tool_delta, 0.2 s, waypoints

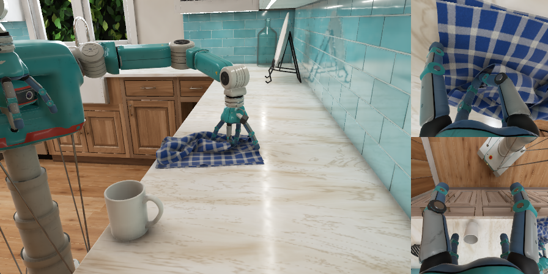R -402 168 601, 0 100 0, 81 0 58, 126, tips 0 -73 123, 72 0 123, 0 72 123, -72 0 123. L 81 373 911, 0 100 0, -51 0 -86, 0, tips 0 8 122, 80 0 120, 0 -4 124, -77 0 121. Camera 401, -1 36 93, 100 3 0

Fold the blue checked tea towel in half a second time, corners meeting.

R500500500500500500500 L500489484500500500501t500480486i499500500m500531471r502500501
